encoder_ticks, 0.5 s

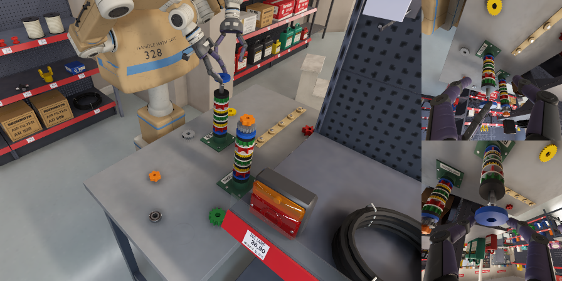R joints 128 4 -94 112 -68 -3 83, 396 21 310, 52 31 -80, -50 87 1, 54, tips 0 -36 146, 0 34 146. L joints 134 47 -92 141 -64 19 55, 310 158 307, 29 -37 -88, 78 62 0, 74, tips 0 46 146, 0 -45 147. Torso joints 578. Base. Camera 987 -646 754, -53 55 -65, 71 70 1
3505,2091,978,3318,1279,2017,2996,54,0,-36,146,0,34,146,3567,2578,996,3653,1324,2267,2677,74,0,46,146,0,-45,147,578,0,0,2048

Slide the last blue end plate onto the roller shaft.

3490,2087,969,3332,1282,1994,3007,39,0,-27,145,0,21,144,3567,2577,996,3653,1324,2267,2677,74,0,46,146,0,-45,147,578,0,0,2048
